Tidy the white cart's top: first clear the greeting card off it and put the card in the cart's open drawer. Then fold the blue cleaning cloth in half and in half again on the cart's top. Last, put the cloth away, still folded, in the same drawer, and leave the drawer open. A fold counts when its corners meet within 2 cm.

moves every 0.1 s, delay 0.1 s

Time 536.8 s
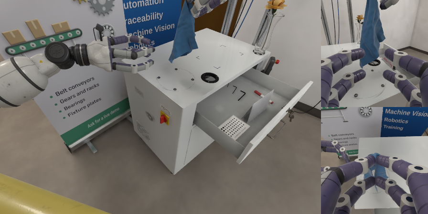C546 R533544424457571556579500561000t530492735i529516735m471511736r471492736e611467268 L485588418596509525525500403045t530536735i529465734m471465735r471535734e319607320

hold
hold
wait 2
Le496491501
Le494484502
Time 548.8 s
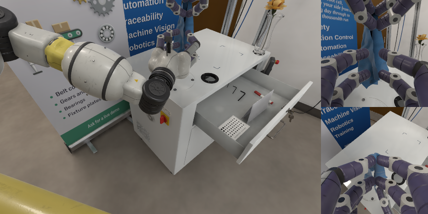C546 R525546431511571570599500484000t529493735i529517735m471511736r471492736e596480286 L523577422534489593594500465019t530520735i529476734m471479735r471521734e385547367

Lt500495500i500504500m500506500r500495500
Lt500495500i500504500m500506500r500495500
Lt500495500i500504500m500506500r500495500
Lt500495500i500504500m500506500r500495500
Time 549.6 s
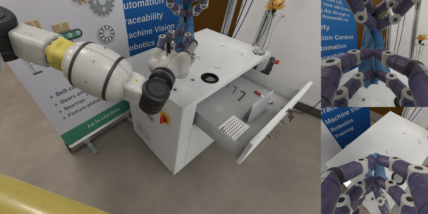C546 R525546431511571570599500484000t529493735i529517735m471511736r471492736e596480286 L523577422534489593594500465000t530508735i529484735m471488737r471514736e385547367

Li500506500
Li500507499
Li500508499
Lt500496498i500505498m500504498
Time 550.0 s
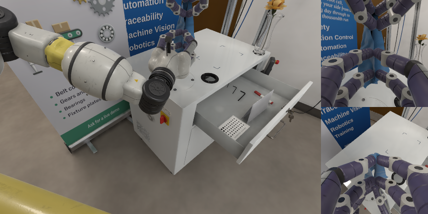C546 R525546431511571570599500484000t529493735i529517735m471511736r471492736e596480286 L523577422534489593594500465000t530508736i529487736m471489736r471514736e385547367

Lt500492497i500510496m500510496r500491497
Lt500487494i500516492m500517492r500484493
Lt500483492i500524489m500524489r500477490
Lt500483492i500524489r500477490
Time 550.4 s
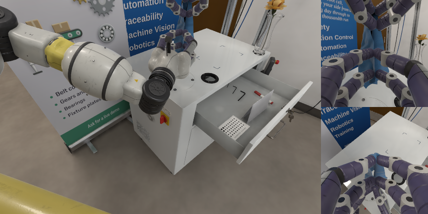C546 R525546431511571570599500484000t529493735i529517735m471511736r471492736e596480286 L523577422534489593594500465000t530507736i529488736m471489736r471514735e385547367

Lm500524489
hold
hold
hold
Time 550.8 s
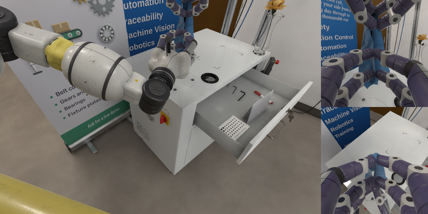C546 R525546431511571570599500484000t529493735i529517735m471511736r471492736e596480286 L523577422534489593594500465000t530507735i529488736m471489736r471514735e385547367

hold
hold
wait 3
L500501500
hold
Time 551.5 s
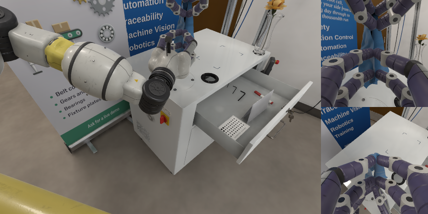C546 R525546431511571570599500484000t529493735i529517735m471511736r471492736e596480286 L523577422534489593594500465000t530507735i529488736m471489736r471514735e385547367

hold
hold
hold
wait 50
L497499502499501501500
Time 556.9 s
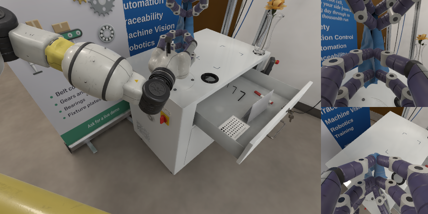C546 R525546431511571570599500484000t529493735i529517735m471511736r471492736e596480286 L523577422534489593594500465000t530507735i529488736m471489736r471514735e385547367

R501499500500499500500 L494498504499503501500
R502498500500498500500 L488497508499506501500
R504498501500497500500 L483496512498509501500
R506499502500496500500 L476494517497513501500
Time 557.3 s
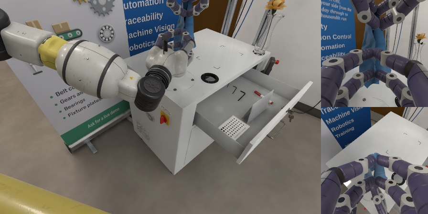C546 R526545431510571570599500485000t529493735i529517735m471511736r471492736e597480285 L520577424538491592592501462000t530507735i529488736m471489736r471514735e379546365

R507498502500495500500 L472493520496515502500
R507498502500495500500 L470492522496517503500
R508500502500495501500 L471491524495517503500
R510503504500494501500 L474491527495516503500r500477489
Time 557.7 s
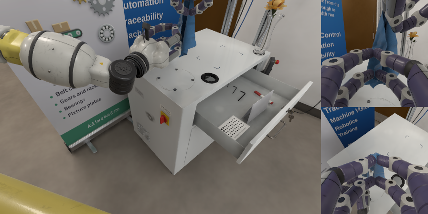C546 R528545431506570571600499492000t529493735i529517735m471511736r471492736e603480285 L511574432555495584584501445000t530507735i529488736m471489736r471514735e353542355

R512505505500493500500 L480488531495515504500
R514508507501492500500 L486488534495514505500
R514510507501491501500 L491485537495513505500
R516513508502490501500 L495485538495511505500e503478496
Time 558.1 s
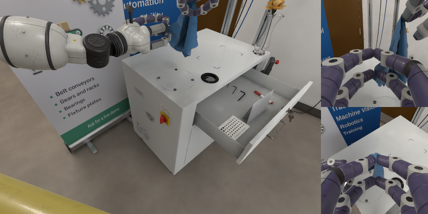C546 R533546434499570572600499503000t529493735i529517735m471511736r471492736e612484285 L504570445571504570570501429000t530507735i529488736m471489736r471514735e337540345

R518514509502490501500 L497485540495510505500e512475501
R519514509502490501500 L501486539495508506500e518478506
R519513511502490501500 L505487539495506506500
R520516512501490501500 L512490536496504506500
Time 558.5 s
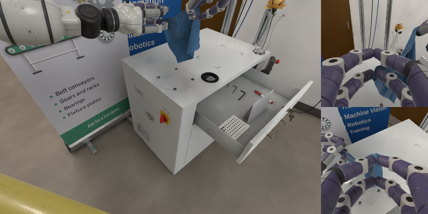C546 R539551437488568572599500517000t529493735i529517735m471511736r471492736e624491285 L503564461581514557558500418000t530507735i529488736m471489736r471514735e340533345

R521517513500491501500 L518492534496503506500e538480516
R522518515500491501500 L523494534496501506500e544478516
R522518516501491501500 L525498532497499506500
R523519515501491501500 L527496531498498506500
